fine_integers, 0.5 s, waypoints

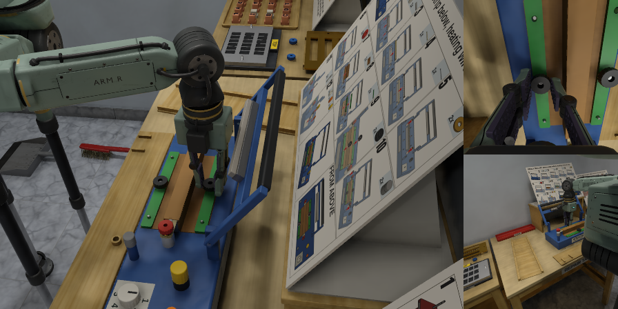R 646 -225 92, 1 1 -100, -99 10 -1, 26. Base. Camera 794 -821 660, -13 76 -64, 99 14 -4
64648,-22498,9193,-20992,23231,7,2600,0,0,0

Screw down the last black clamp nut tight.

64648,-22498,9193,-20998,23233,-1,4115,0,2,3
